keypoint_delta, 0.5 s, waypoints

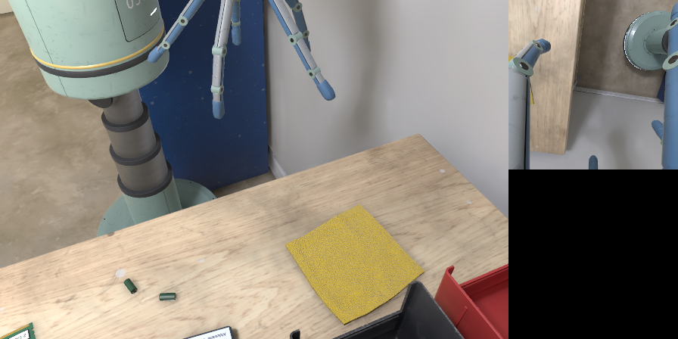R -24 348 552, 0 100 0, 40 0 92, 182, tips 0 -100 192, 135 -44 169, 59 81 192, -59 81 192, -133 -43 171. Camera 1410, -3 71 71, 100 5 0

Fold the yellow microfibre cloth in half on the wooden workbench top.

R509500488521496506480504480t500512500i503499497m492490500r508490500l494498495
